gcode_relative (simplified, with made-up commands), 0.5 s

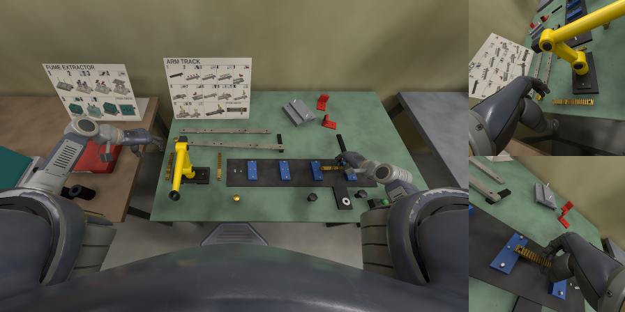R 401 -460 64, 3 5 -100, 100 -3 3, 11, tips 14 33 124, 23 58 125, 6 60 124, -10 43 56, -22 42 51. L 443 350 133, 0 0 -100, -50 87 0, 62, tips 15 -8 124, 24 -85 125, 7 -85 125, -10 -40 66, -21 -39 59. Base. Head 0 62. Camera 97 -1 746, 47 0 -88, 0 -100 0

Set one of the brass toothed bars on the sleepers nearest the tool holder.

T1 G91 G1 X-0.3 Y1.0 Z-5.1 A0.0 B-0.3 C-0.7 S0.0
T1 M100 (thumb) 1.1 -0.2 0.9
T2 G91 G1 X0.0 Y0.0 Z0.0 A0.0 B0.0 C0.0 S62.4
